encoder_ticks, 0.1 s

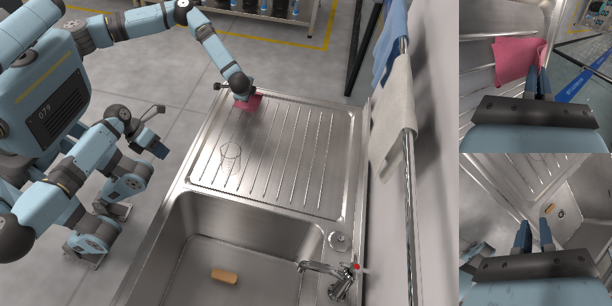R joints 98 33 -92 121 -121 81 27, 547 -79 1035, 61 11 -79, 74 -45 50, 17. L joints 99 34 -110 80 70 -106 41, 700 372 959, -1 67 -74, 4 74 67, 3. Torso joints 216. Camera 944 -663 1831, -19 62 -76, 96 29 0
3160,2424,1000,3430,673,2974,2351,17,3172,2440,791,2959,2844,846,2510,3,216

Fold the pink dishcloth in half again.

3160,2423,1000,3430,673,2974,2352,17,3169,2444,793,2966,2841,855,2504,0,216
